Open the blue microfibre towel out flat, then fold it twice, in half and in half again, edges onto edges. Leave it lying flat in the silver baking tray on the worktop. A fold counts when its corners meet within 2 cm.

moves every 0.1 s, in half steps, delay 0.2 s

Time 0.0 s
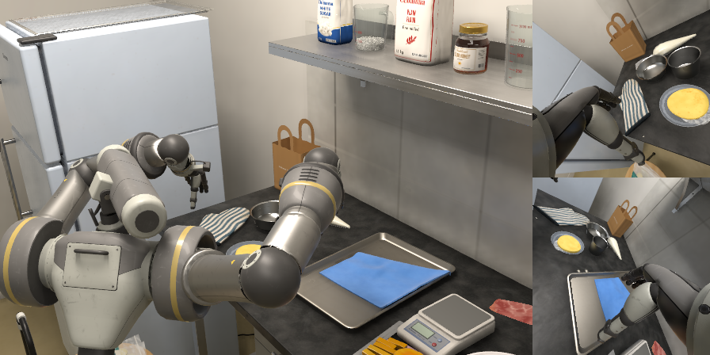C524 R523655544500600500521500598081t513490603i518589604m503589605r489590602l476588586e495628449 L445667608500600500479500402081t513510603i518411604m503410605r489410602l476412586e370650613

hold
R499494498e509506495 L499492498
R498478494502500499500e524510488 L498474494502500499500e498480486
R499460490504500499500e537502484 L499452492504500499500e496468474
R498446488504500499500e542484487 L499440490504500499500e498466467
R500440494e542470493 L498438494e501468464
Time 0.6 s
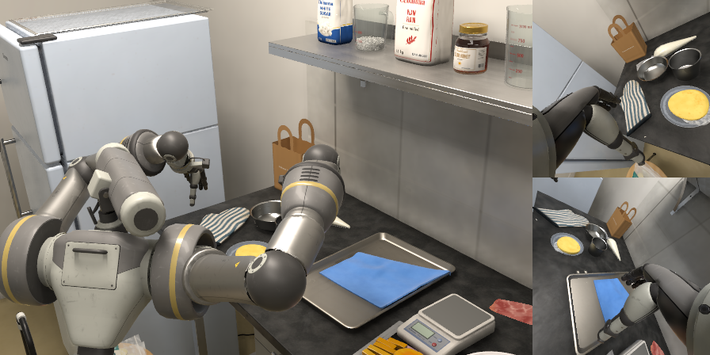C524 R523652544500600501521499598081t513490603i518589604m503589605r489590602l476588586e497629448 L444663607500600501480501402081t513510603i518411604m503410605r489410602l476412586e370648612

R500448500e539464498 L500450500500500500500e502476466
R499458504e535462499 L501460504e500480466
R501460504e532462500 L501462502e502482466
R501462504e530462503 L501464502e502484466
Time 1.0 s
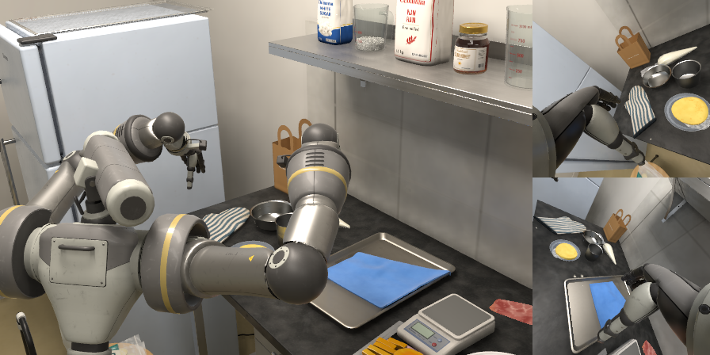C524 R522640542501600502521498598081t513490603i518589604m503589605r489590602l476588586e505624446 L444651606501600502479502402081t513510603i518411604m503410605r489410602l476412586e370641605

R500470506498500501500e531466505 L502474506498500501500e504492465
R501482510496500501500e530470507 L501488510496500501500e502500468
R501496510496500501500e520484510 L501504510496500501500e502508480
hold
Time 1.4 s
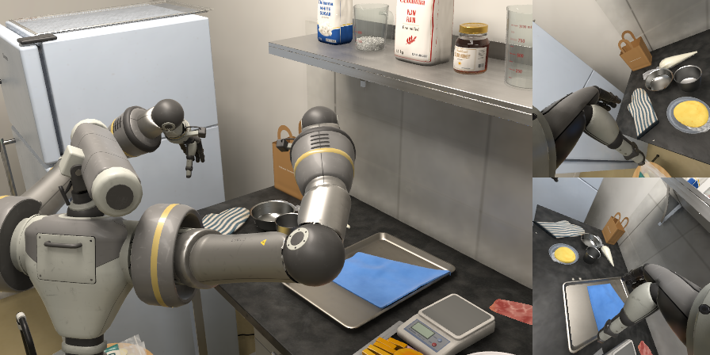C524 R523632543500600501521499598081t513490603i518589604m503589605r489590602l476588586e512616446 L445644607500600501479501402081t513510603i518411604m503410605r489410602l476412586e370638598

hold
L500496500
R501496496
R504500501502502499500t500502501i500498501m500498500r500498500l500499501
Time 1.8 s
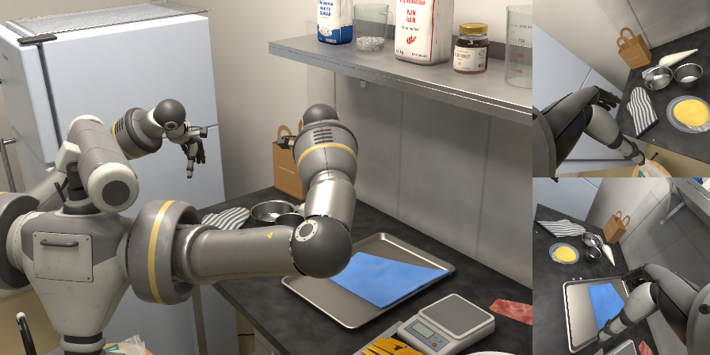C524 R523633544500600500521501598081t513490603i518589604m503589605r489590602l476588586e515614448 L445645608500600500479500402081t513510603i518411604m503410605r489410602l476412586e370639595

R520514517500508500500t500504501m500499500
R539526530499514498500t500512503i500494502m500497501r500496500l500497502
R554536539499516498500t500501500i500498500m500497500r500498500l500499501
R563542547499516498500t500504501i500499500m500499500r500496500l500497502
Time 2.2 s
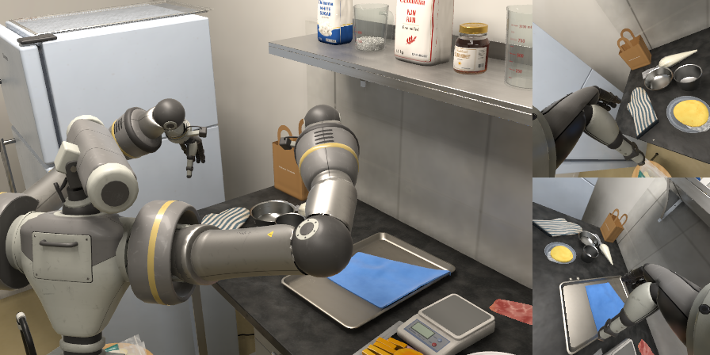C524 R526634546500600500524500597081t513493604i518587605m503588605r490588602l476587586e515614448 L445645608500600500479500402081t513510603i518411604m503410605r489410602l476412586e370639595

R569548552499516498500t500512501i500495501m500497500
R572552555501516496500t500501499i500501499
R572550555501516496500t500499499i500502499m500496500r500497500l500497501
R574550554501516497500t500497498i500504498m500496499r500495500
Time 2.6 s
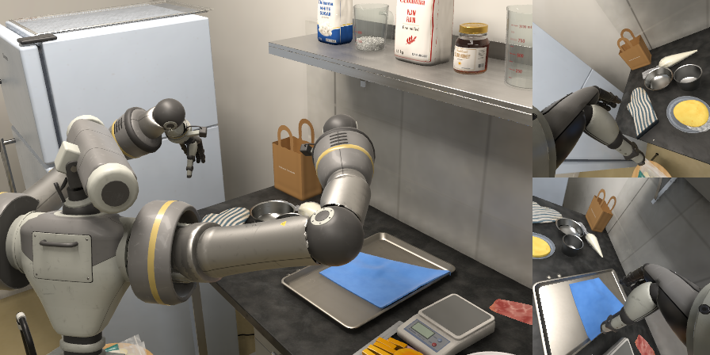C524 R541645558502600499537500593065t513503606i517578607m503585606r490584602l476583588e523616460 L445645608500600500479500402081t513510603i518411604m503410605r489410602l476412586e370639595

R574550556499518498500i500504498m500496499
R573552557499518496500t500503500i500501498m500495500r500495500l500498501
R573552557501516496500t500503500i500498498m500495500l501497502
R572550555501516496500t500509500i500503499m500498500r500499500l501498501
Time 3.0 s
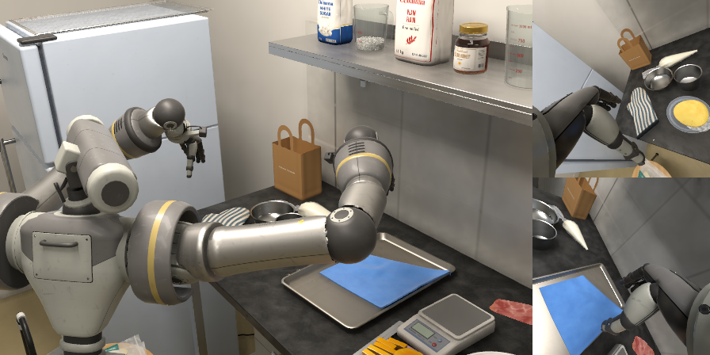C524 R555655568503600498547500588067t513500604i517579607m503580605r490579602l476581589e528622470 L445645608500600500479500402081t513510603i518411604m503410605r489410602l476412586e370639595

R573552552501516497500t501520499i500498501m500495500r500499500l500498501e514624590
R573556552499518498500t500502500i500499499m500497500r500497500l500496501e501606594
R570554555499518496500t500498500i500493499m500495500r500495500l500496501
R566556555499516496500t499496500i500493499m500495500r500495500l500495501
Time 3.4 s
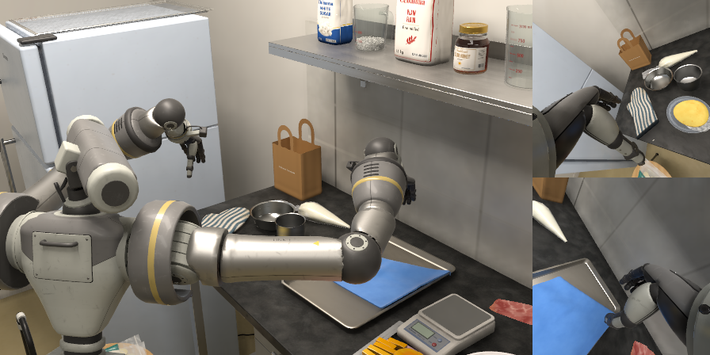C524 R571666579504600498557499582051t513514604i517579606m503575605r490576602l477577591e533644487 L445645608500600500479500402081t513510603i518411604m503410605r489410602l476412586e370639595

R565560553501516496500i500496500m500495500r500495500l500496500
R566564548501516496500t500503500i500495500m500495500r500495500l500496500
R558570544501516496500t500503500i500495500m500496500r500496500l500497500
R551576541501516496500t500504500m500496500r500495500l500496500
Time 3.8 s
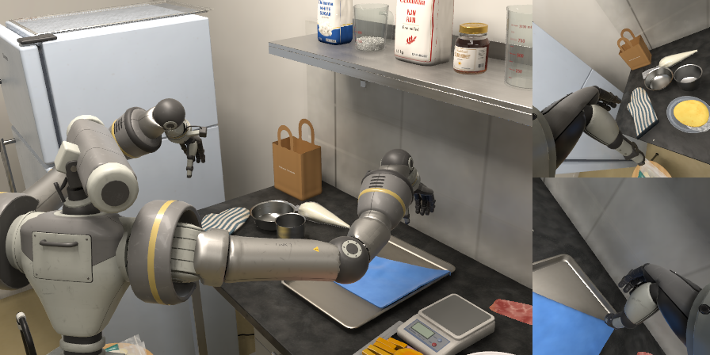C524 R586679590505600497567499574048t512510604i517572605m503569605r490570602l477571592e531657506 L445645608500600500479500402081t513510603i518411604m503410605r489410602l476412586e370639595

R542580533501516496500i500495500m500497500
R533576525501516496500t500506500
R523562518501516496500t501516497i500492499m500496499
R516546512499516496500t500501500i500499500m500499500
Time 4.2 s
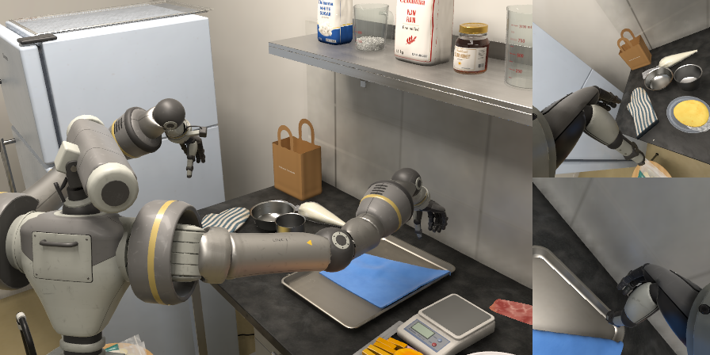C524 R596698598506600496576498565038t513515604i517565605m504564605r490565602l477566592e524661526 L445645608500600500479500402081t513510603i518411604m503410605r489410602l476412586e370639595

R511524507t500495500m500501500
hold
R500498500501500497500t500496501
hold
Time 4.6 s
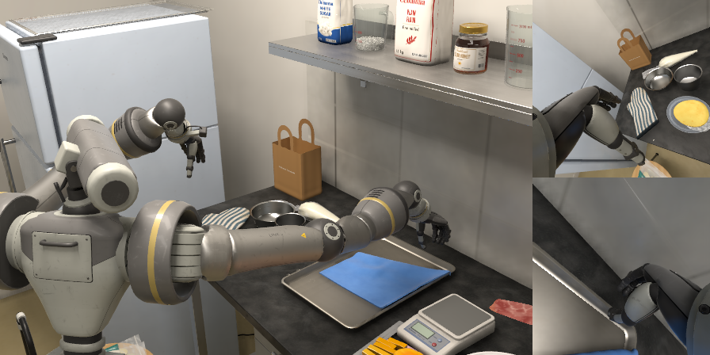C524 R598705599507600495581498559035t513516604i517564605m503564605r490564602l477566592e521660532 L445645608500600500479500402081t513510603i518411604m503410605r489410602l476412586e370639595

hold
R501520502t500502500i500498500m500499500r500498500l500499500
R503538501t500504499m500500501r500496500l500496500
R500540500t501514497i500493499m500497500r500495500l500495500
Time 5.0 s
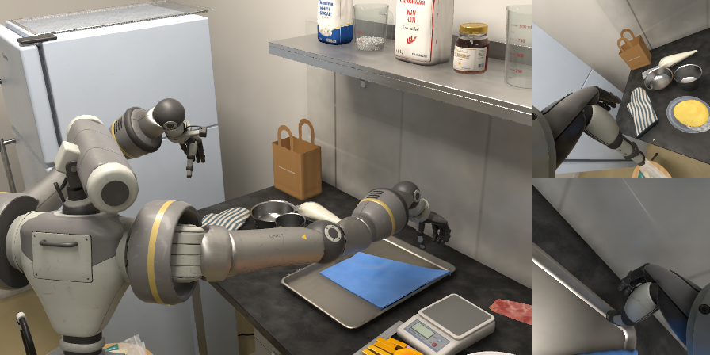C524 R598705599508600495580497559037t513515605i517564605m503564605r490564602l477566592e522661531 L445645608500600500479500402081t513510603i518411604m503410605r489410602l476412586e370639595

R500528500t500503500i500497500m500498500r500498500l500499500
R500516500t500502501i500496500m500495500r500496500l500497500
R500508500t499499501i500497500m500495500l500496500
Rm500495500
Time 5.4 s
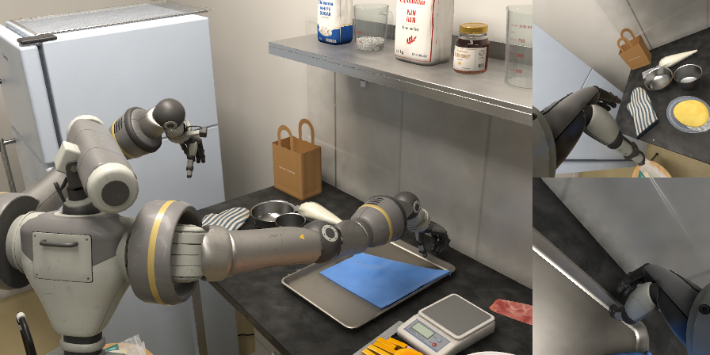C524 R599712599508600495580497559026t513522604i517559605m504562605r490560602l477563592e520662534 L445645608500600500479500402081t513510603i518411604m503410605r489410602l476412586e370639595

Rt500505499i500497500m500499500
Rt501512497i500494499m500498499r500496500l500495500
Rt500501500i500499500m500497500r500497500l500497500
Rt500501501i500497500m500496500r500495500l500495500
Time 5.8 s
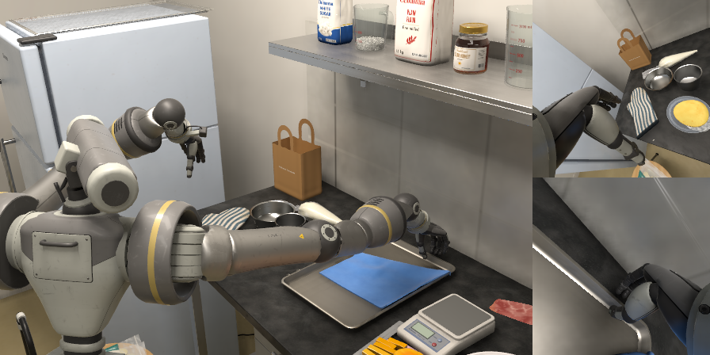C524 R599713600508600495580497559020t513524604i517555605m504558605r490557602l477558592e520662534 L445645608500600500479500402081t513510603i518411604m503410605r489410602l476412586e370639595

Rt500494502i500498501m500496501r500495500l500494500
Ri500497500m500495500r500495500
Rt500497500i500496500m500495500r500495500l500494500
Ri500495500m500495500r500495500l500494500
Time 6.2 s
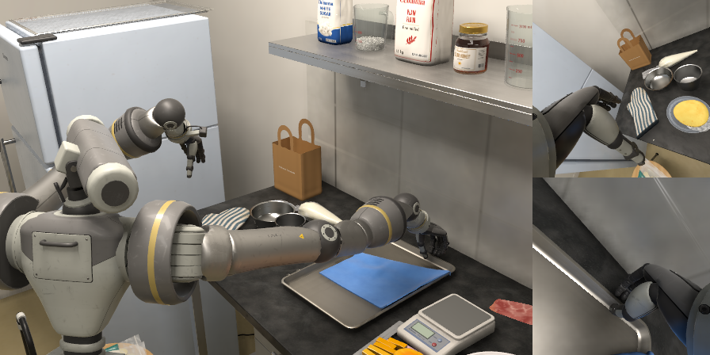C524 R599713599508600495580497559015t513525605i517552605m504553605r490551602l477551592e520662534 L445645608500600500479500402081t513510603i518411604m503410605r489410602l476412586e370639595

Rm500495500r500495500l500494500
Ri500495500m500495500r500495500
Ri500494500m500494500r500500499
Rt500508498i500496498m500498498r500497499
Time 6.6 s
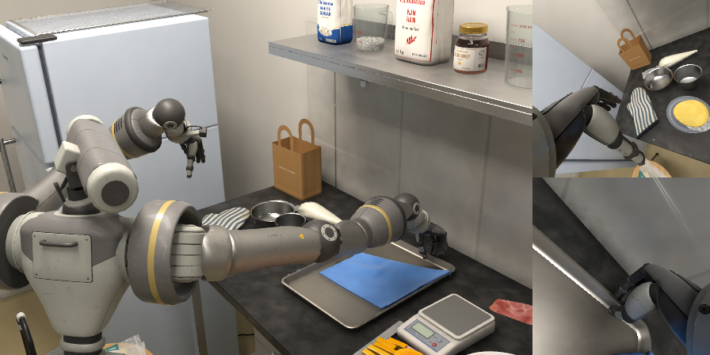C524 R599713600508600495580497559012t513523604i517547606m504547606r490546603l476544592e520662534 L445645608500600500479500402081t513510603i518411604m503410605r489410602l476412586e370639595

Rt502519494i500492495m500496497r500497499
Rt503528489i499487493m500494496r500497499
Rt503527488i499486493m500493496r501496498
Rt503527488i500485493m501492496r501495498l500498500
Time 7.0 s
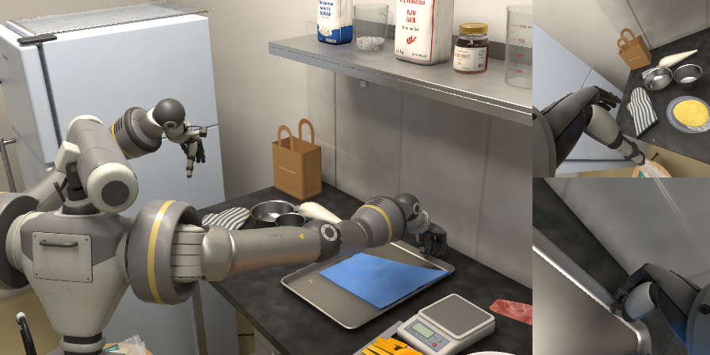C524 R598713599508600495580497559004t513528603i517544604m503545605r489544602l476543592e520662534 L445645608500600500479500402081t513510603i518411604m503410605r489410602l476412586e370639595

Ri501484493m501491496r501496498
hold
hold
Rt504527487r500498499
